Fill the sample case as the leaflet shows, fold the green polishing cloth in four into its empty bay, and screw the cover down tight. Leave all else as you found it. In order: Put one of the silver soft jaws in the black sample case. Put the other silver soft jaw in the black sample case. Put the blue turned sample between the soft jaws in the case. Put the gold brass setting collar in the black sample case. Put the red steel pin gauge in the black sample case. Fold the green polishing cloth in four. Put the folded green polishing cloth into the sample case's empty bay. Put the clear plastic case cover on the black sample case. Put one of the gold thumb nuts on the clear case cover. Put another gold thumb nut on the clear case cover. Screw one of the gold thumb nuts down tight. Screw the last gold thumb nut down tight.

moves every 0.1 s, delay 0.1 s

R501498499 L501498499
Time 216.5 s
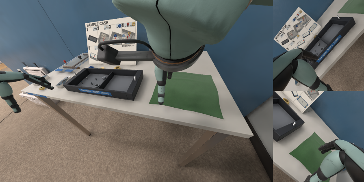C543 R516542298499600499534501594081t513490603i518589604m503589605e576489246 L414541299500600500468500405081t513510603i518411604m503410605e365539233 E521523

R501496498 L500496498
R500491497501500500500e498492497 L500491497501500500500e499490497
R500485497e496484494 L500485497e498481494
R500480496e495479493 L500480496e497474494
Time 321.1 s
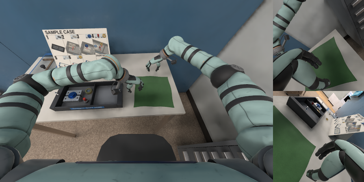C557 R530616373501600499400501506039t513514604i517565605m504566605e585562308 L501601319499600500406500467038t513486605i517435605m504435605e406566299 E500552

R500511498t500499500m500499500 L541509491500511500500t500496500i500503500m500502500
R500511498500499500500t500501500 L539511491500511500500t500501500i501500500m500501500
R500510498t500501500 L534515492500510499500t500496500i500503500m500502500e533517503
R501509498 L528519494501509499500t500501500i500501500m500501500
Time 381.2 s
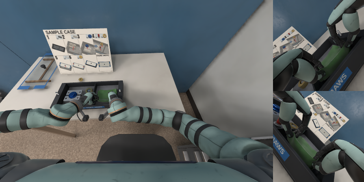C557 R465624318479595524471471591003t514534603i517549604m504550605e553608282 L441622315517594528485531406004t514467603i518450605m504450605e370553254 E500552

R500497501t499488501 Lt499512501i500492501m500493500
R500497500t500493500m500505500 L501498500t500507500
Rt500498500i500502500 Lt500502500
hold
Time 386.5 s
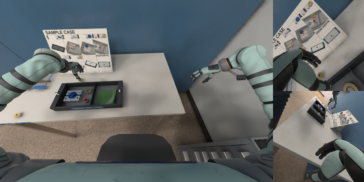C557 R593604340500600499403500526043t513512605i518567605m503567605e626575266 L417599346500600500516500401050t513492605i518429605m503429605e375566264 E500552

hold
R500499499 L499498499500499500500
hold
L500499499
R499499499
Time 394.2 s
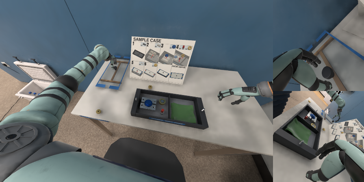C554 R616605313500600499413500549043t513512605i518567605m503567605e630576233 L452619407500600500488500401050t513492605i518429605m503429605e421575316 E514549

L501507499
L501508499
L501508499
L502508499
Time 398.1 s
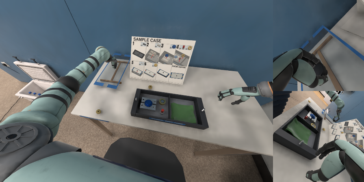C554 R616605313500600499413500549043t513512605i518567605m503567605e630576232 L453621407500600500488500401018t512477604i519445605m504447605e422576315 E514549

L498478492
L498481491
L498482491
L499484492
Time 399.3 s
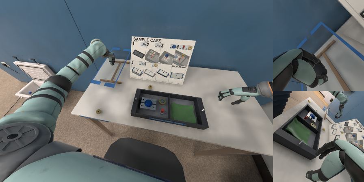C554 R616605313500600499413500549043t513512605i518567605m503567605e630576233 L451610402500600500488500401017t513476604i519446605m504448605e415573314 E514549

L500498498
hold
hold
hold
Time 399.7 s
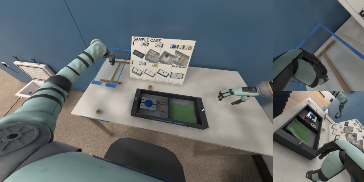C554 R616605313500600499413500549043t513512605i518567605m503567605e630576233 L452610402500600500488500401017t514476604i519446605m504448604e415574314 E514549

L496496489
L492495478500501500500
L490493471499501500500
L489493468
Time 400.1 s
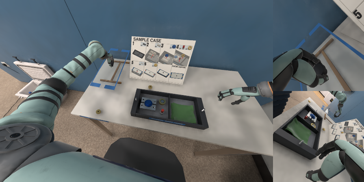C554 R616605313500600499413500549043t513512605i518567605m503567605e630576232 L449610396500600500487500401016t514476604i519446605m504448604e410574311 E514549

L487493464498501500500
L484493462497501501500
L484493461497501501500
L485494459497501500500
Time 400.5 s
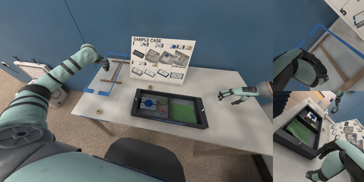C554 R616605313500600499413500549043t513512605i518567605m503567605e630576233 L444608381499600497486497401016t514476604i519446605m504448604e397574302 E514549

L486494459497501500500
L486493459
L486491459497501500500
L486489458497501501500
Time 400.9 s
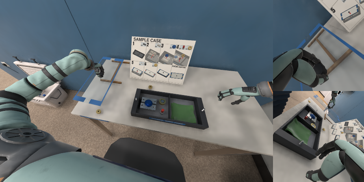C554 R616605313500600499413500549043t513512605i518567605m503567605e631576233 L438606363498600495484495401016t514476604i519446605m504448604e384568290 E514549

L488490458497501501500t501482494m500503499
L492491458497501500500
L498493462497503500500
L504495467497506501500
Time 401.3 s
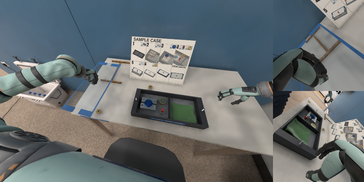C554 R616605314500600499413500549043t513512605i518567605m503567605e631576233 L433604345497600491482491402015t514475604i519446605m503448604e375555278 E514549

L508496475498510501500
L511497481499514500500
L513498484500515500500
L515497485500515500500
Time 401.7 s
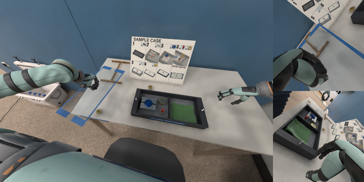C554 R616605314500600499413500549043t513512605i518567605m503567605e630576233 L437603335495599490466489407015t514475604i519446605m503448604e373548273 E514549

L518497486499515499500
L520497487500515499500
L520497487500515500500
L519497487500514500500
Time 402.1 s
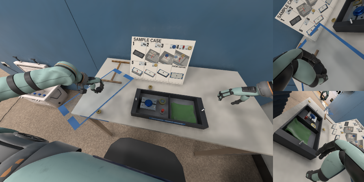C554 R616605314500600499413501549043t513512605i518567605m503567605e631576233 L445604330493599492445489417015t514475604i519446605m503448604e374550274 E514549

L520498488500514500500
L522498489500515500500
L525497490500515500500
L529497490500515499500
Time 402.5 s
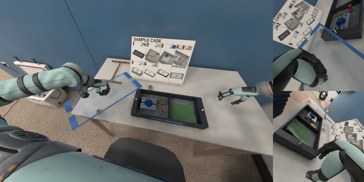C554 R616605314500600499413501549043t513512605i518567605m503567605e630576233 L454604325490599494428489431015t514475604i519446605m503448604e376555279 E514549

L535498491500515499500t501483494e521528527
L540498492500514500500
L541497494500514500500
L539497496500514499500
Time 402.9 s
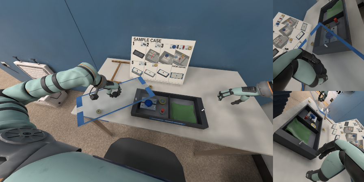C554 R616605314500600499413501549043t513512605i518567605m503567605e630576233 L471604322489599496415489449015t513475604i519446605m503448604e384566290 E514549

L539497497500514499500
L540496496500514499500
L541495495500514499500e540515526
L542496496500514500500
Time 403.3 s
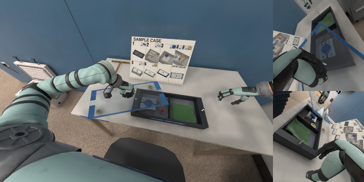C554 R616605313500600499413501549043t513512605i518567605m503567605e630576233 L488604321489599498405489469015t513474604i519446605m503447605e399573304 E514549

L542497496500514500500
L542497495500514499500
L541498494501511499500
L541498494501507499500
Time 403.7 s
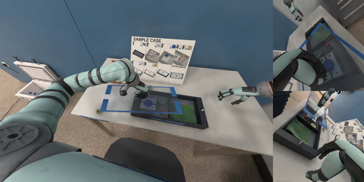C554 R616605313500600499413500549043t513512605i518567605m503567605e630576233 L507604320488599500401488490015t513474604i519446605m503447605e417577314 E514549

L540498494500505499500e541507507
L538499494500505499500e539508504
L534500494500504499500t502484495i498514496m501505498e534505502
L530500495500503498500e530503501
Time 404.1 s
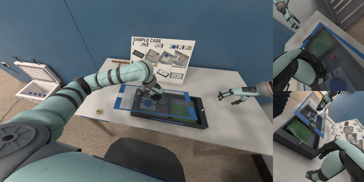C554 R616605313500600499413500549043t513512605i518567605m503567605e630576233 L525605318488599501401488500014t513474603i519446605m503447605e436580318 E514549

L527499497501503498500
L525500498500503499500
L522499499500502499500
L517498499500502499500
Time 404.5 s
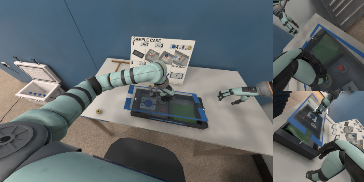C554 R616605313500600499413500549043t513512605i518567605m503567605e630576233 L538607317488599502401488505015t513475604i517447605m504448604e449580319 E514549

L513497499
L510497499500501499500
L505497499
L501496499
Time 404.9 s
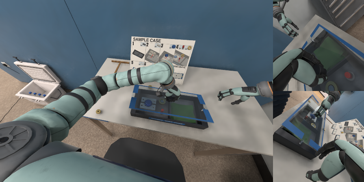C554 R616605313500600499413500549043t513512605i518567605m503567605e630576233 L544607317488599502401488507015t513475604i517447605m504448604e456579318 E514549

hold
hold
hold
hold
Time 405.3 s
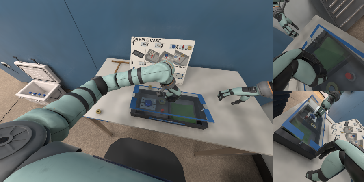C554 R616605313500600499413500549043t513512605i518567605m503567605e630576233 L544607317489599502401489507015t513475604i517447605m504448605e456579318 E514549

L498497500
hold
L498497500
hold
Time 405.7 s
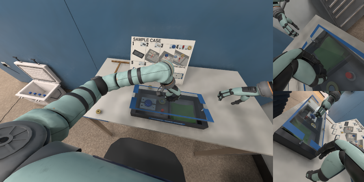C554 R616605313500600499413500549043t513512605i518567605m503567605e630576233 L544607317489599502401489507015t513475604i517447605m504447605e456579318 E514549

hold
L499498498502500499500
L499498498503501498500
L499499498503502497500
L499499498503502497500
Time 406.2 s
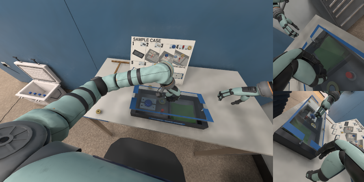C554 R616605313500600499413500549043t513512605i518567605m503567605e630576233 L544607317490599504401490508015t513475604i517447605m504447605e455580318 E514549

L499499499503501497500
L500499499503501497500
L500500498503501497500
L500500498503502498500
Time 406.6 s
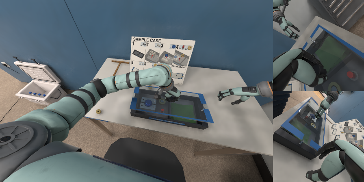C554 R616605313500600499413500549043t513512605i518567605m503567605e630576233 L544608317495599509401494509015t513475604i517447605m504447605e454582317 E514549

L499499498503502498500
L499498498503501497500
hold
hold
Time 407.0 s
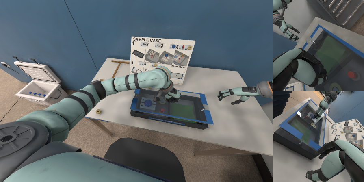C554 R616605313500600499413500549043t513512605i518567605m503567605e630576233 L545610317499599513401497511015t513475604i517447605m504447605e453585316 E514549

hold
L498499498
L497502497
L497503497501501499500
